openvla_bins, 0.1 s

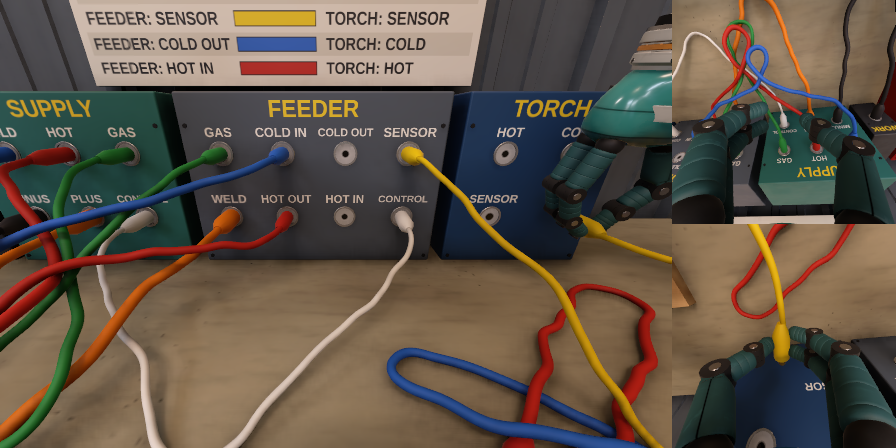R 284 -5 287, 1 85 53, -100 -2 5, 13, tips 0 -18 144, 12 12 146, -12 11 146. L -299 -99 153, 3 82 57, -98 -7 16, 34, tips 0 26 145, 12 -25 147, -12 -25 146. Base. Head 0 23. Camera 209, 0 -92 -39

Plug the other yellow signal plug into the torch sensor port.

115 129 134 127 123 125 0 128 128 128 128 128 128 128 128 128 128 128 128 128 128 128 70 128 128 128 128 128 128 128 128 128 128 128 128 128 128
